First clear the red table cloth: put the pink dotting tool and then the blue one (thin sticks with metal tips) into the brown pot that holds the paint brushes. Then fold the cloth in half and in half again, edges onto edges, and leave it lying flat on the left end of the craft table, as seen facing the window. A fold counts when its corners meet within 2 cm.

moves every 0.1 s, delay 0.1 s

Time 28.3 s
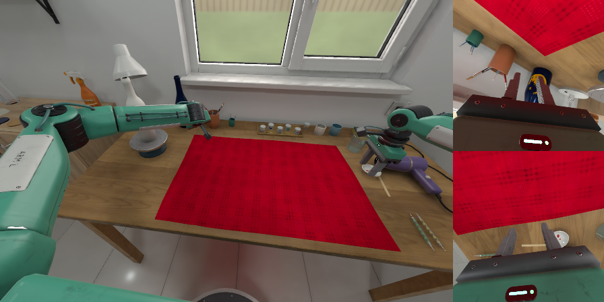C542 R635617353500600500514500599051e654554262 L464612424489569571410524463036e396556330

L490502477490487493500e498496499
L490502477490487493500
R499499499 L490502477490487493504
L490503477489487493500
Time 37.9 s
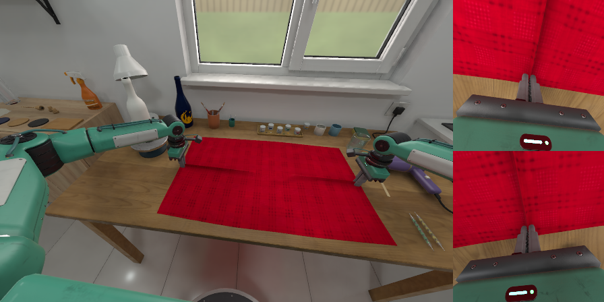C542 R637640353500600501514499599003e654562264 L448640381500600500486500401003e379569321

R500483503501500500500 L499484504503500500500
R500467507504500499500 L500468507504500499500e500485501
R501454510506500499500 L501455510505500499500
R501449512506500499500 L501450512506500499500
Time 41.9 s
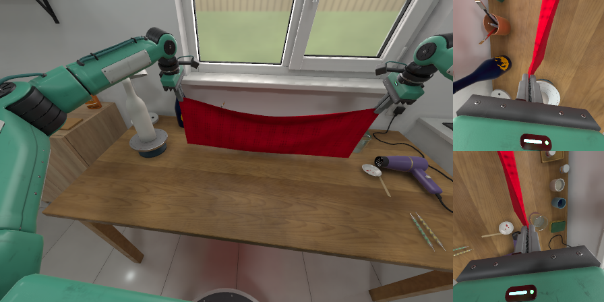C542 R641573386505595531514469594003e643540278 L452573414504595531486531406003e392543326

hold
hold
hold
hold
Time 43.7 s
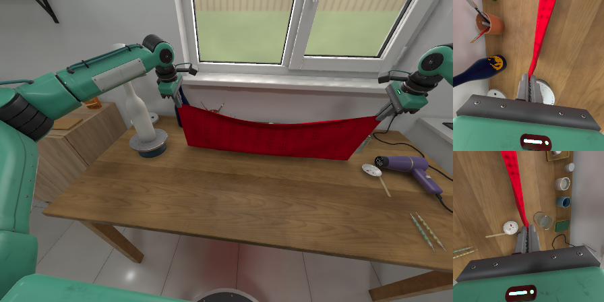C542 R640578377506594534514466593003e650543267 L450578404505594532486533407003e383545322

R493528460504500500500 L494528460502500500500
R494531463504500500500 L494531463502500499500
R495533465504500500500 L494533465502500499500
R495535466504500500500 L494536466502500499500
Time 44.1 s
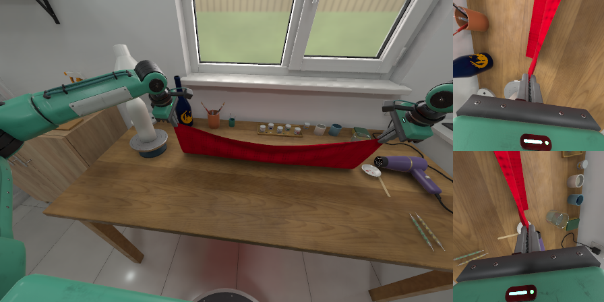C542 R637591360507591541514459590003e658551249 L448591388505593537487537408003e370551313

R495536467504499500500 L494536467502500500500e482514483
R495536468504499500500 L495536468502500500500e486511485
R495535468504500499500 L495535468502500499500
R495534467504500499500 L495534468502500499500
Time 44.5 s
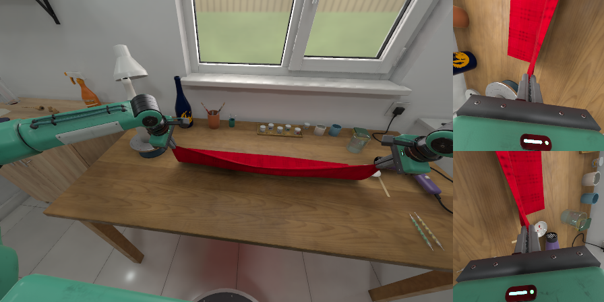C542 R635608346507588547513453587003e662558232 L446608373505591540487541410003e362558305

R495534466505500500500 L494534467502500500500
R495529468 L495530468502500500500
R495524470502500500500 L496525470
R495520473 L495521473
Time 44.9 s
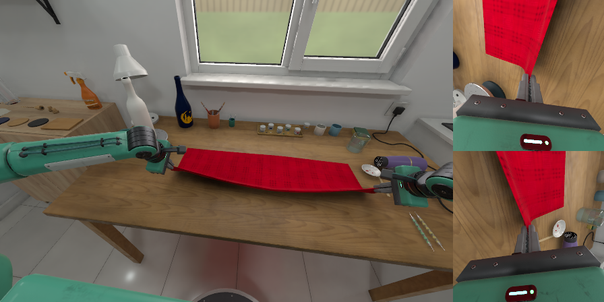C542 R633622332508585552513448584003e662562217 L444622360506590544487544411003e356564298

R496518474 L495518474
R496517474 L496516474
R496516474 L496516474
R497512479e496503484 L497512479
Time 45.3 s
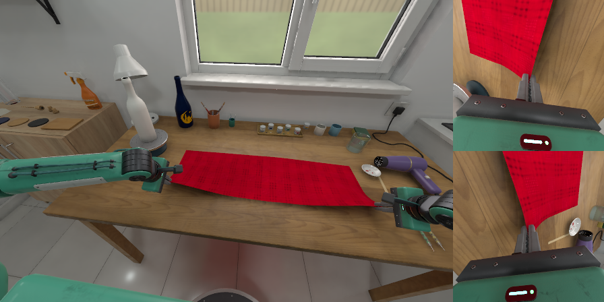C542 R631631320508585553513447584003e661563207 L442631348506590544487544411003e353567292

R498508485e498504489 L498508485e497500495
R499503492 L499504492
L499501498
R499500499
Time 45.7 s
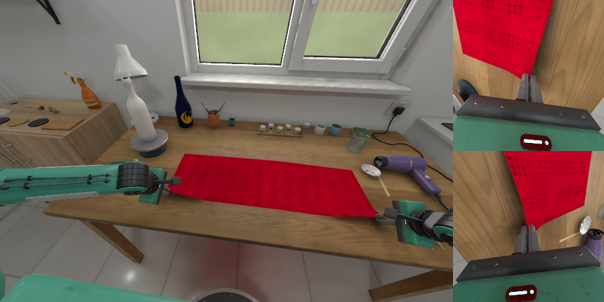C542 R630635314508584553512446584003e660564202 L441635342506590544487544411003e351568290

hold
hold
hold
R500499499500500500519 L500499499500500500519
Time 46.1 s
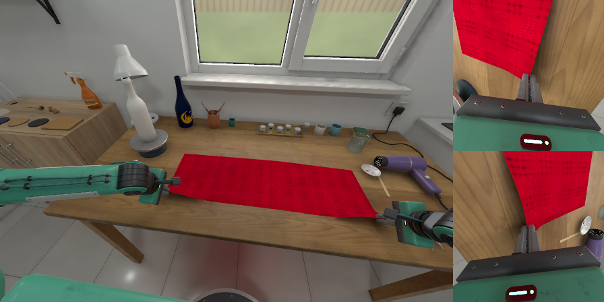C542 R630635314508585553512447584003e660564202 L441635342506590543487544411003e351568290

hold
hold
hold
R499498498 L499498498
R499492493499503501500 L498492492499496499500
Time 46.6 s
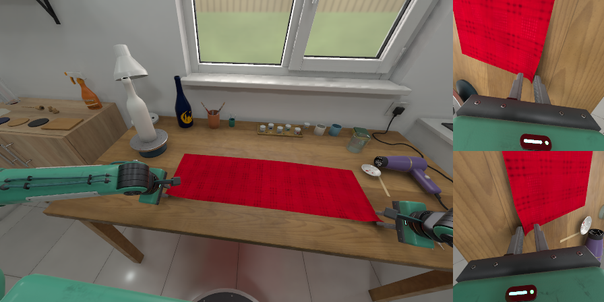C542 R630635314508585553513447584022e660564202 L441635341506590543487544411022e351568290

R498485487498507502506 L498485485498492498506
R493478486498511503500 L503478482497487497500
R488475491497514504505 L510475484496484497506
R481478509496516505500 L522477493495483497500
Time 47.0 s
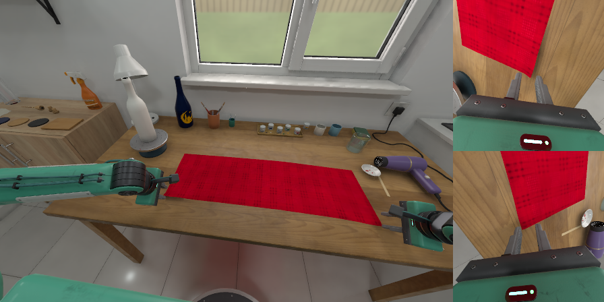C542 R628628309511586549525450583033e659564199 L442628336503591541503541409034e352566292

R475482526495516506505 L533480501495482497505e531494547
R472485535495516506500 L538483507495482497500e538492550
R470484536496517505505 L541483507496482497506
R469485533496516505500 L541485504496482496500
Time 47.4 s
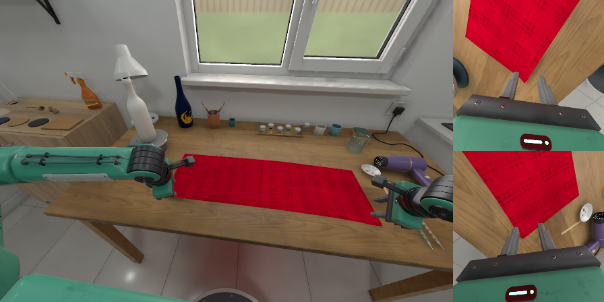C542 R617620320514591540550459576043e662561227 L456619336497594534529533410045e368563312

R468488532496516505505e492486567 L541489501495482496505
R467492533497516505500 L542494500495482496500
R466495533497516505505 L543498499496483496506
R465498532496516505500 L543502497496483497500e545505526
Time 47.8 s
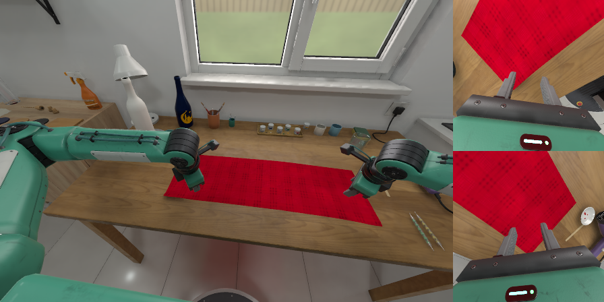C542 R605616333516593532568466565048e659556248 L473616337494596526552525419050e384563324

R464500531496516505505 L543505496496482496505e545504522
R462503531496516506500e473495553 L544507495496482496500
R462505530496516506505 L544507495495483496506
R461505530497516505500 L545507494495483496500
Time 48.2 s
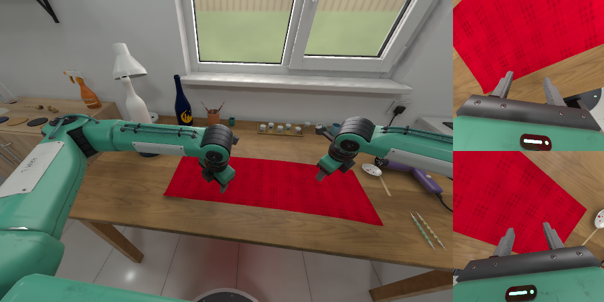C542 R589616348515597521585477548058e648553273 L493617335493598518574517435061e404564334

R461507530497516505505 L545508494496482496505
R461506530497516505500 L545507494496482496500
R461506530497516505505 L544507494496483496506
R461506530496516506500e462506535 L544507494496483496500
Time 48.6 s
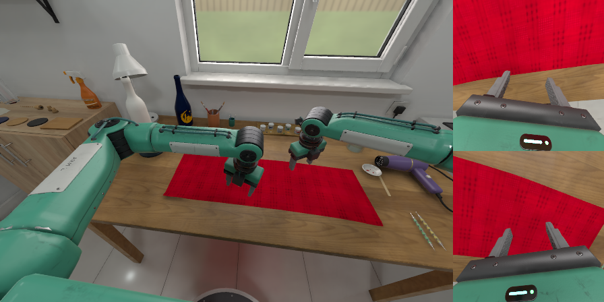C542 R572619362511599512596486525068e634555293 L513621333495599509590509457072e424570338

R461506530496516506505e461506532 L544507495496483496503
R461506530497516505500e460509529 L537506496497485496500
R461506530497516505503e457512528 L528504496498489497500
R467504526498513504500e463511521 L514502498499494498500
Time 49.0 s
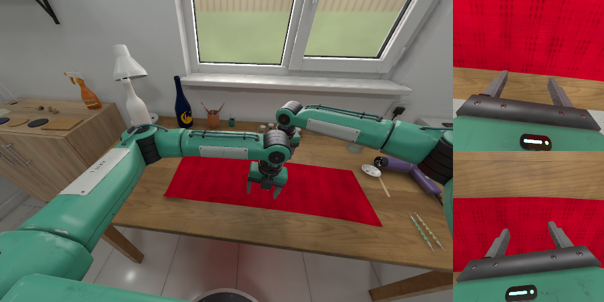C542 R552624377504600503600496498081e611560310 L534625331499600501598501483081e443576338

R475503519499510503500e471508515 L504500499
R487501510500506502500e484504508
hold
hold
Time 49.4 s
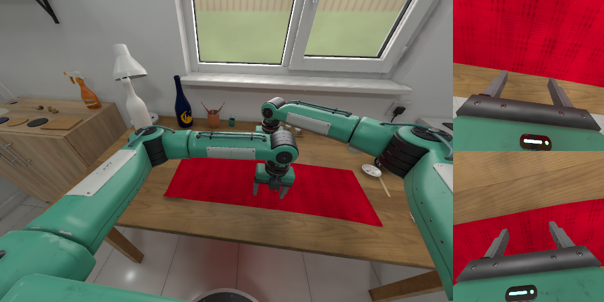C542 R544625384500600500599500485081e604561314 L536625331500600500599500486081e445577338

hold
hold
L499499499
R498508498 L498508499
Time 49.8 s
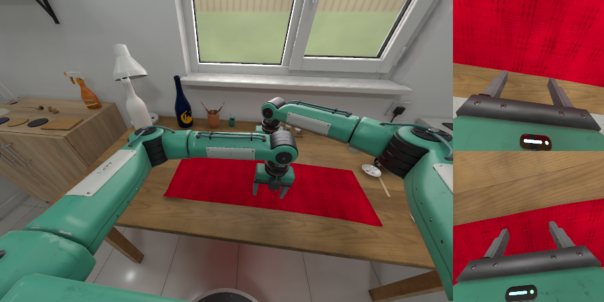C542 R544625385500600500599500485081e604561314 L536625331500600500599500486081e444577338

R496523497 L496523500
R496531497 L496530501
R497528498 L497528501
R498520498 L499520500
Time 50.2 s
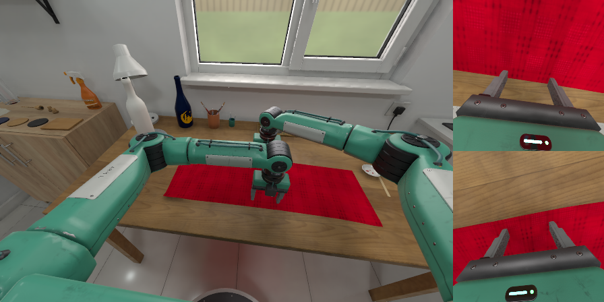C542 R543635384500600500599500485081e604566314 L535635331500600500599500486081e443581337

R499512498 L499513498
R499506498 L500507499
L499503499500501500500
hold
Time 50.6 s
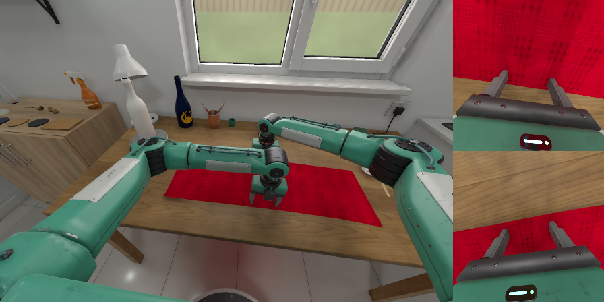C542 R543640384500600501599500485081e603570315 L535640332500600501599500485081e443585337

hold
hold
R500501499499500500490 L499502499500500500490
R500501499499500500490 L499502499500500500490
R500501499500500500490 L500503499499500501490
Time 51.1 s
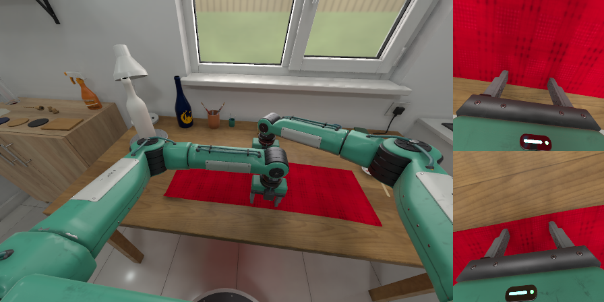C542 R543640384500600500599500485071e603570315 L535640332500600501599500486071e442585337

R500501499500500500490 L500503499499500501490
R500501499499500501490 L499503499500500500490
R500501499499500500490 L498502499500500500490
R500501499500500500490 L499503499500500500490
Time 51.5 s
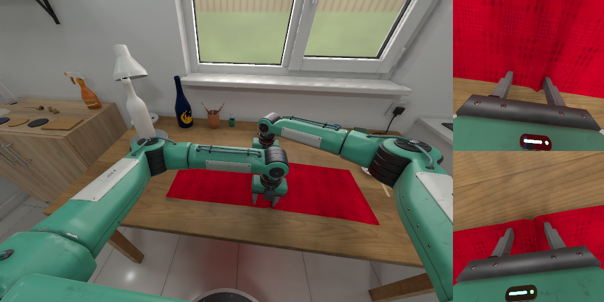C542 R543640384500600500599500485051e603570315 L535640332500600500599500486052e442585337

R499502499500500500490e499499500 L500503499500500500490
R500502499500500500490 L499503499500500500490e502500500
R500502499500500500490 L499503499500501500490
R500502499500500500490 L499503499500501500490
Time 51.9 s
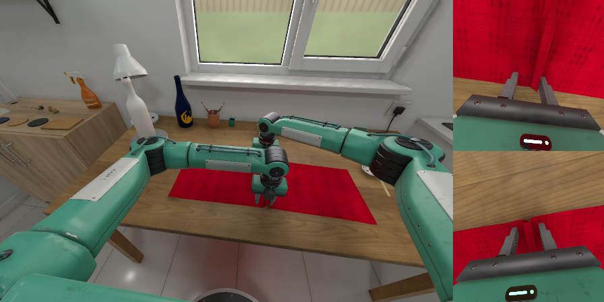C542 R543640384500600501599500485033e603569315 L535640332500600500599500486033e443585337

R499502499500500500490 L500503499500500500490
R499502499499500500490 L500503499500500500490
R500502499499500500490 L499503499499500500490
R500502499500500500490 L499503499499500500490
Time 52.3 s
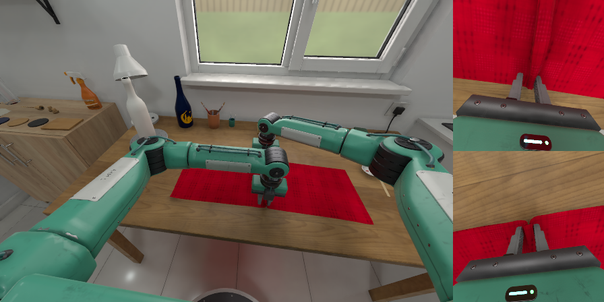C542 R543640384500600500599500485015e602569315 L535640332500600500599500485014e443585337

R500502499500500500493 L500503499500500500493
R500502499500500500493 L500503499500500500493
R500502499500500500494 L499503499
R501502499500500500494
R501502500500500500494
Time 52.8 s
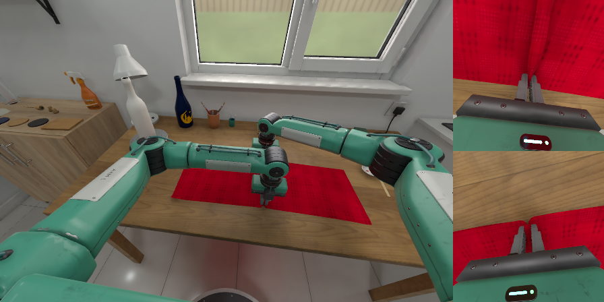C542 R542640384500600501599500485012e603569315 L535640332500600500599500485005e443585337

hold
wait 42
R500501499500500500510 L499503499500500501515
R500501499500500500529 L499502499500500501536
hold
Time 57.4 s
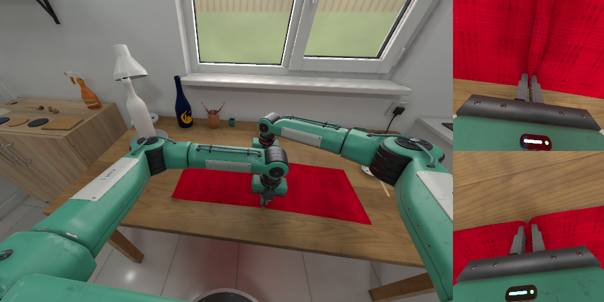C542 R542640384500600500599500485032e603569315 L535640332500600500599500485022e443584337

R500501499500500500520 L499503499500500500528
hold
R501501500500500500521 L500502499500500500521
hold
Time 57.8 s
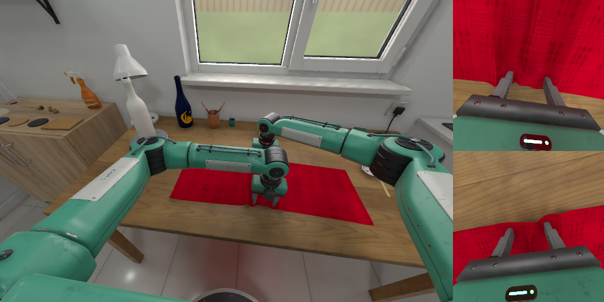C542 R542640384500600501599500485060e603569315 L535640332500600500599500485060e443584337

R500502499 L500503499
hold
R500500499 L499502499
R500492499 L499494499
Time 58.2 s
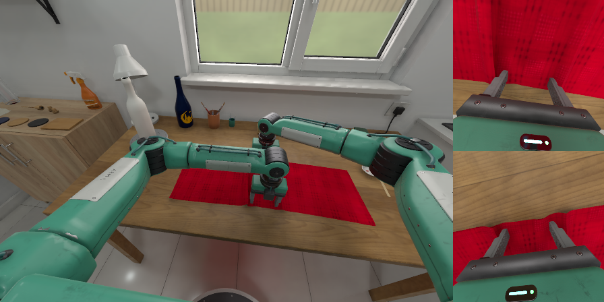C542 R543640384500600501599500485081e603569315 L535640332500600500599500485080e443585337

R500484499 L500485499
R500486499 L500486499
hold
hold
